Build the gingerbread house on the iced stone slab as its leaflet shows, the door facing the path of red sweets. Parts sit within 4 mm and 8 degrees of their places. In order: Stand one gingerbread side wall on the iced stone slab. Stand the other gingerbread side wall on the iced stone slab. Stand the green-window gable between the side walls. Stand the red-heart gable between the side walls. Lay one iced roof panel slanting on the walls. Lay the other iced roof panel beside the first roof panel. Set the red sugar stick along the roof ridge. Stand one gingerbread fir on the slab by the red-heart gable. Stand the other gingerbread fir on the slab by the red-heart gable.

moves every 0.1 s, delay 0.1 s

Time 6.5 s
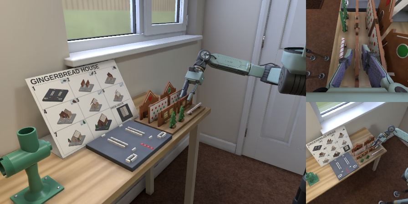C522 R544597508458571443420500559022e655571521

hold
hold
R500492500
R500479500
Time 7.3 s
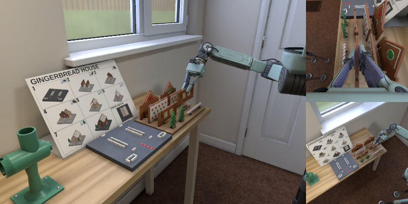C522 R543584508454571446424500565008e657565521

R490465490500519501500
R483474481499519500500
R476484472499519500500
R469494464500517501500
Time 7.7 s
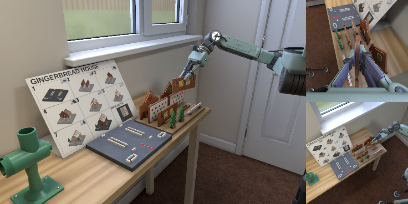C522 R539569504441571462445500584008e661553521

R465501459500516501500
R464504458499516500500
R465504458500515500500
R465504458500514501500
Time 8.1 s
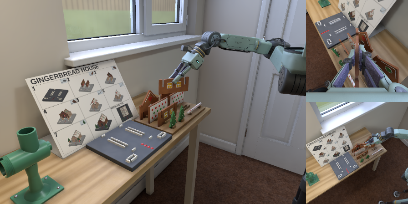C522 R522569485433571480471500596008e648531522

R465505457500515501500e444467496
R465505458500515501500e436485497
R464505458500515501500e427499495
R463505458500515500500e422504490
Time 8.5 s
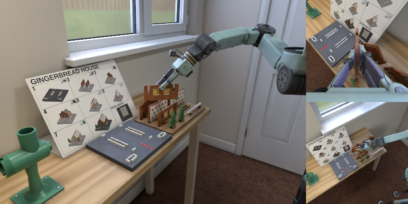C522 R507571467429571495493500600008e620523521

R464505459500515500500e424498480
R465505458500515501500e424504473
R465504457500516501500e424510466
R464506457500516500500e428506458
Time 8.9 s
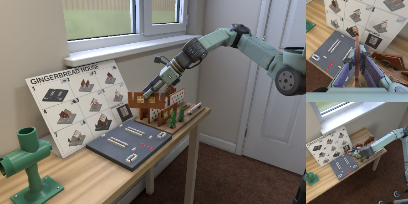C522 R491573449430570510515500599008e588525510

R464507458501515500500e435501450
R466508459501516500500
R468515461500517500500
R472525466500518500500
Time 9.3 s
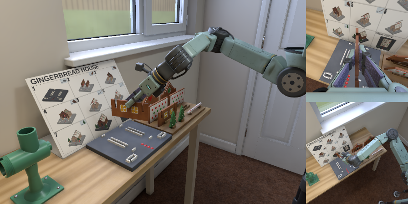C522 R476576431434571527538500593008e562526488

R481531478501517500500
R490530488501513500500
R496523496500508500500
R499511500
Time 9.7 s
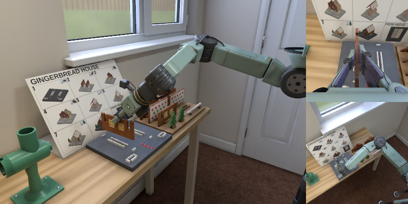C522 R468588423442571540557500582008e551533474

R500504500500501500500
hold
hold
hold
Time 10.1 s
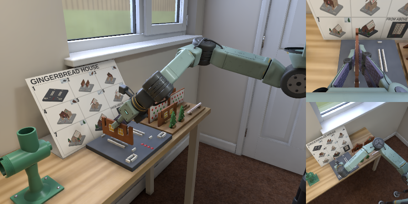C522 R468590423443571541559500581008e551534473

R500507501501500500500
R500514501
R500515501
R500511501
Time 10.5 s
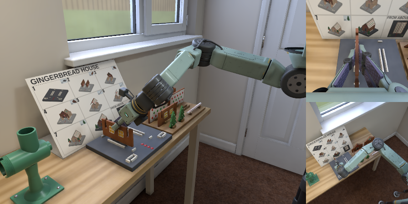C522 R468593423443571542559499581008e550535473

hold
hold
R500501500
hold
R500501500500500500518
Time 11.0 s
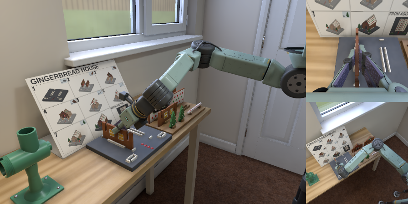C522 R468596423443570542559500581008e550536473

hold
hold
hold
hold
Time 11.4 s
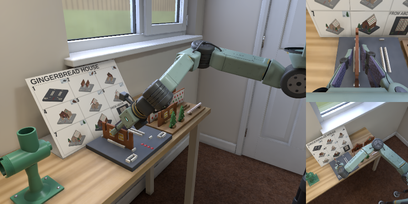C522 R468596423443570542559500581026e550537473

hold
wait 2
R504487498
R507475496500499500500
R509471500500493499500
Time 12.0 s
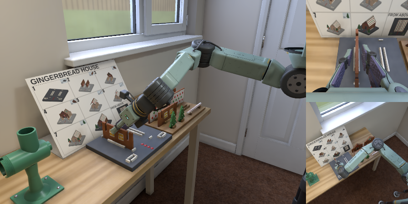C522 R469592423442570542559500581026e550536473

R510477507500486498500
R513484515499483497500
R517492519499482496500
R519498522499482496500
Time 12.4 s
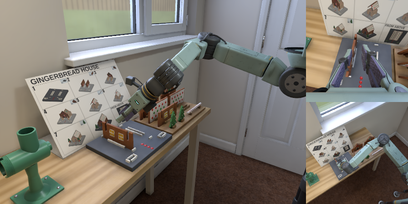C522 R476583428437573527538498593026e561529488

R519501523499482495500
R520502524499483495500
R521501524499482496500
R521502525499482496500
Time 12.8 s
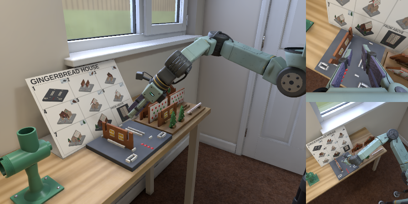C522 R483583436437577511515498599026e572529501

R521502525499482497500
R521502525499482498500e543508528
R521502525499482498500e543508524
R521501524499482499500
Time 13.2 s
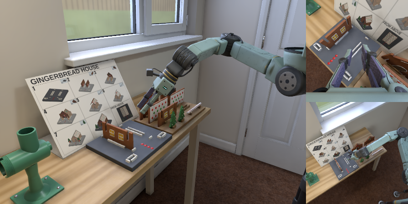C522 R494584448440579491484499599026e596533517

R521501524499482500500
R522502525498482500500
R522502525498481501500
R521502525498481502500
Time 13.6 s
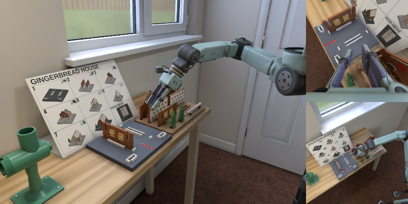C522 R503585457443579475461501592026e610539523

R520502524498482502500
R521501524498482503500
R521501524498482503500
R521502524498482503500
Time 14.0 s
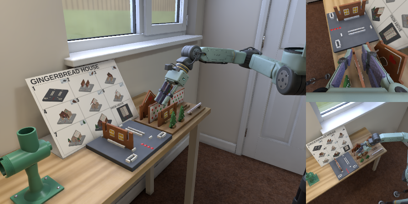C522 R513585469450575456435501576026e628554526

R520502523498483503500
R516502519498486503500
R512501513498489502500
R507501507
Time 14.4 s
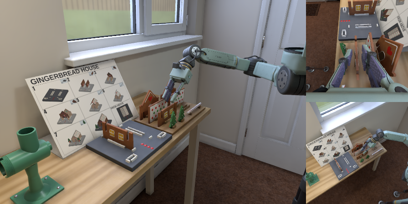C522 R520585477456571445422500562026e634563526

hold
hold
hold
hold
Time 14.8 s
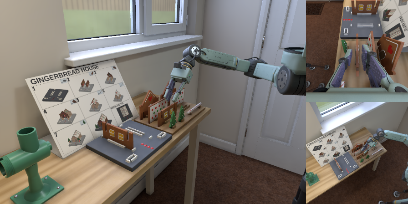C522 R521585478458570443420500560026e634564525

R497508498501499500500
R495516496
R494521494
R495521494
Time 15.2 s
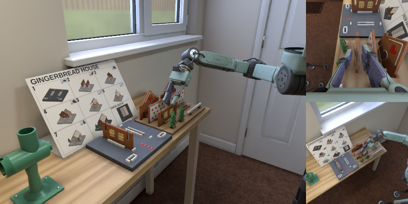C522 R520591476458571443419500559026e633567525

R496518494
R497514496
R499508498
hold
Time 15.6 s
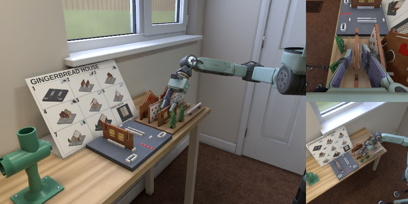C522 R518597474458571443419500559026e632570525

R500500500
hold
R500500500500500500482
hold
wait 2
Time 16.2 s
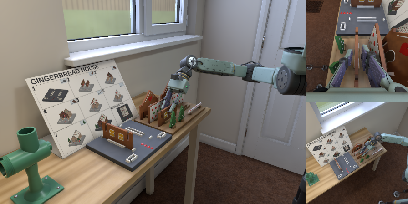C522 R518597474458571443419500559017e632570525

hold
hold
R500498500
R500487500500500500497
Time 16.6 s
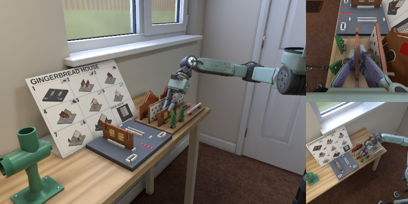C522 R518597474458571443419500559008e632570525

R499474499500501500500
R497468498500506500500
R495470495500512500500
R491478492500516500500
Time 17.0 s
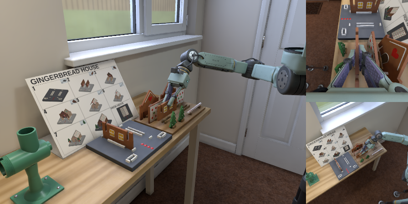C522 R518588474456571445422500562007e631564525

R487487489500518500500
R485493487500518500500
R484496485500518501500
R483497484500518501500
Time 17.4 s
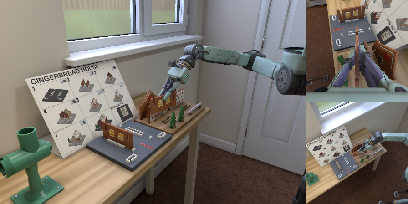C522 R512582470444572458440500580007e630553526

R483497485500518500500
R483497484500519500500
R484498485500519500500
R484497485500518501500
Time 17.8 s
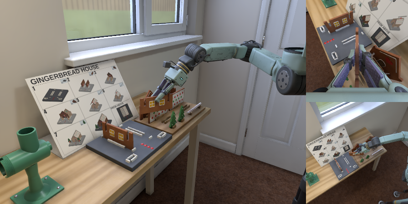C522 R504580462434571478468499595007e619538524

R483497485500518501500
R484497484500519500500
R484497484500519500500
R483497485500519500500
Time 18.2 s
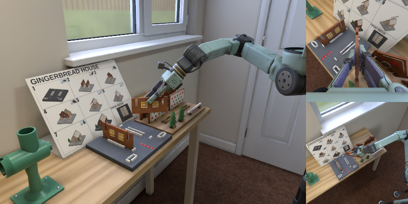C522 R498579456430571494491499600007e607534521

R483497485500519500500
R484497485500519501500
R484498484500519501500
R485501485500518500500
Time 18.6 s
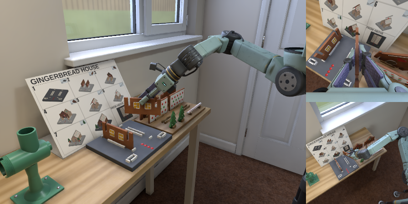C522 R489578449431571517523499597007e584528509

R486506487500518500500
R489514489500518500500
R493523492500517500500
R496526495500514500500
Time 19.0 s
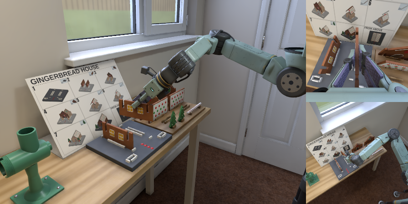C522 R484582444439571534548499588007e568530497

R498522498500510500500
R500513499500505500500
R500506500
hold
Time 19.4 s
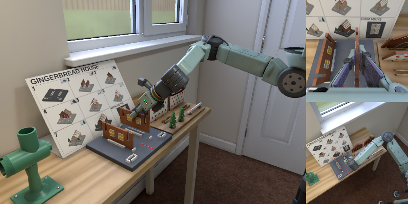C522 R483590443443571542559499581007e564533494

R500500500500500500500
R500500500
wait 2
R500507500
R501513501500500501500
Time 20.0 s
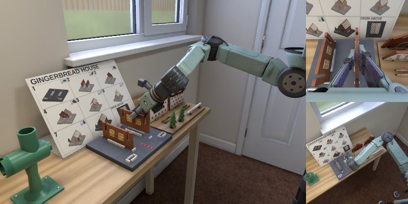C522 R483591443443571542559499581007e564533494

R501513501
R500510500
R500506500
hold
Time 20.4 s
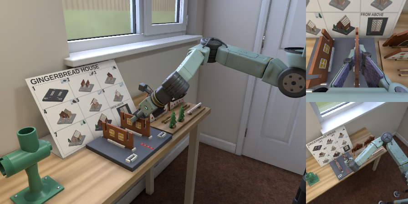C522 R483596443443570542559500581007e563536494

hold
R500501500500500500519
hold
hold
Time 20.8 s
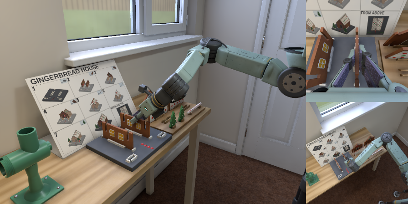C522 R483596443443570542559500581013e563536494

hold
hold
hold
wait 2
R503487498
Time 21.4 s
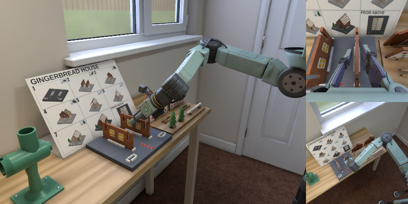C522 R483596443443570542559500581026e563536494

R506474496500499500500
R506466499500493499500
R505465503500486499500
R506468512499482499500
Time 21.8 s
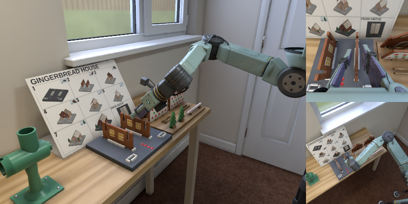C522 R485585443440571538553499585026e569529498

R508475519499482498500
R511483528499482497500
R515489533499482496500
R517493539499482496500
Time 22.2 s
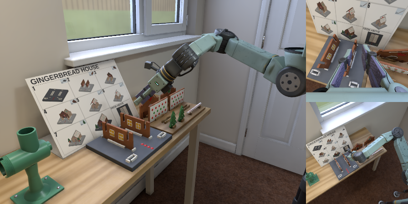C522 R489575452435573520528499596026e589528512

R518496541499482496500
R519497543499482496500
R520497544499482497500
R519497543499482498500
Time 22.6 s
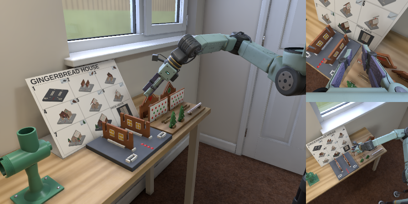C522 R498573470436577501501500600026e613535523

R519497543500481499500
R519497543499481499500
R520497544499482500500
R520497544499482501500
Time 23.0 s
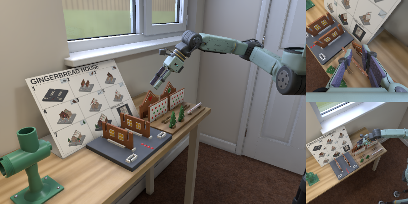C522 R506572486439578485477501597026e626542526

R519497544499481502500
R518497542498482502500
R519498543498482503500
R519497542498482504500
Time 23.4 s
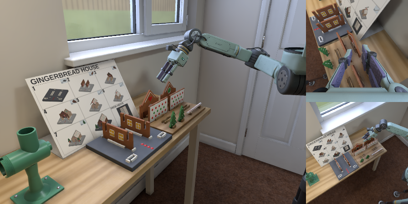C522 R516570507444575465449503586026e635556526

R519498541498482504500
R517502538498482504500
R515507533498483504500
R510512522499486502500
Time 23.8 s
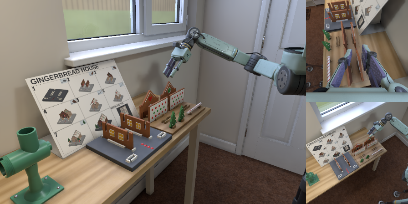C522 R524570524450569448428501569026e632561526

R506515513500489501500
R502510505
R500504501
hold
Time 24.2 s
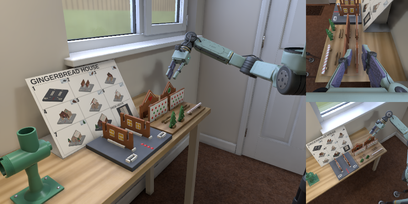C522 R527574529456568441420500560026e629562526

hold
hold
hold
R499500500
hold
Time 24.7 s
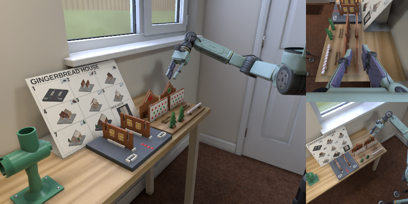C522 R527574529456568441420500560026e629562526

hold
hold
R497511496500499500500
R495522491
R494525490
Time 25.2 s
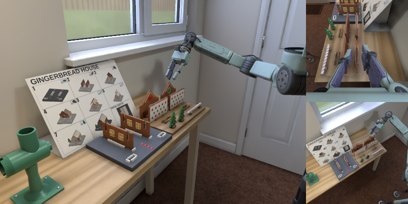C522 R526577528457568441419500559026e629565525

R495521492
R497512496
R499505498
hold
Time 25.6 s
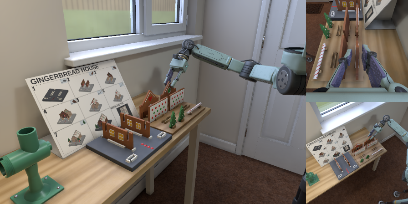C522 R524585525457568441419500559026e629568525

hold
R500500500500500500481
hold
hold
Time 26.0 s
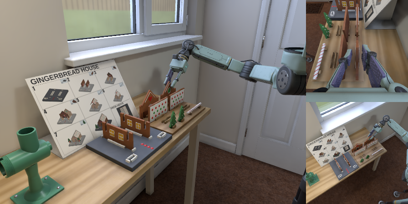C522 R524585525457568441419500559021e629568525

hold
hold
hold
R500497500
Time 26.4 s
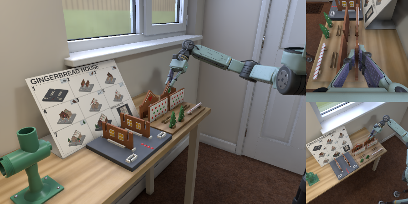C522 R524585525457568441419500559008e629568525

R500486500
R501473499
R509461494
R516456487
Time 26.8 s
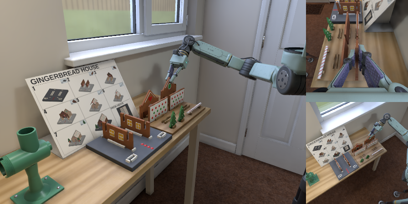C522 R525574524457568441419500559008e629563526

R518455480
R513458474
R498467466
R482478460
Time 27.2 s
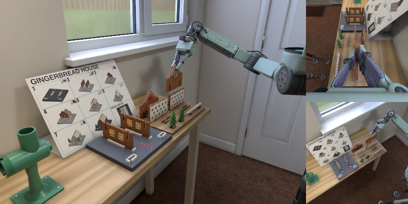C522 R530558515457569442420500559008e634557526

R471489457
R465497458
R463501461
R462502461
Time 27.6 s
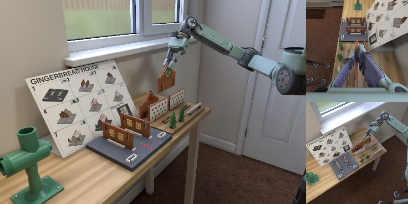C522 R515554495457568441419500559008e622553526

R462502461
R462502461
R463502462
R462502461
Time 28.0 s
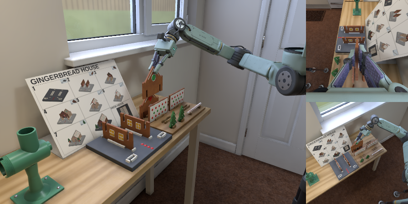C522 R498555478457568441419501559008e607550523

R462502461
R462502461
R462502461
R461503461
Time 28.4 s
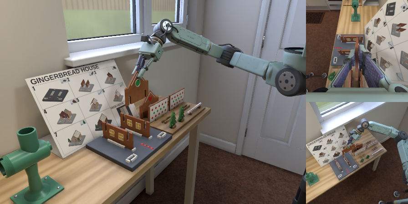C522 R482556461458568441419501559008e590547516

R462506461
R465509464
R474514475
R484516486
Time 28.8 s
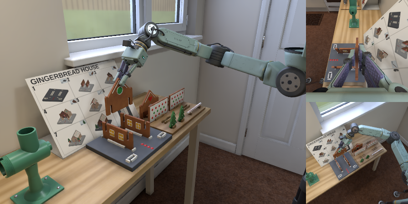C522 R467560446458568441419501559008e576546507

R492512494
R497506498
hold
hold
